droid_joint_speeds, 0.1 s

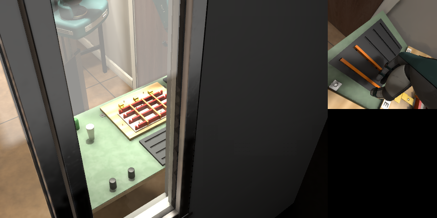R joints -19 64 95 2 -39, 559 164 67, -5 -42 -91, 57 74 -37, 17, tips 15 16 124, 21 47 122, 4 50 121. Torso joints 838. Base. Camera 1104 -1374 1257, -29 69 -66, 92 39 1

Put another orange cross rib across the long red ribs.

[-0.22, 0.31, -0.45, 0.09, 0.25, 0.82, 0.000, 0.000, 0.000, 0.000, 0.000, 0.000, 0.000, 0.000, 0.000, 0.000, 0.000, 0.000, 0.00]
